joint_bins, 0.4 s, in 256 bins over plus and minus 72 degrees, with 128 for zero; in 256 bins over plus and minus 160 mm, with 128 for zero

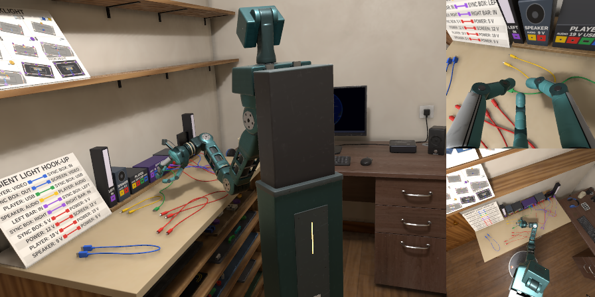R joints -7 30 96 85 -99 96, 510 268 942, 17 72 -67, 52 -64 -56, 23, tips 0 -20 153, 17 10 153, -17 10 152. Torso joints 575. Base. Camera -993 588 1426, 90 -37 -25, -40 -91 -9

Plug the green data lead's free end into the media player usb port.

122 141 89 123 118 146 39 128 128 128 128 128 128 128 128 128 128 128 128 128
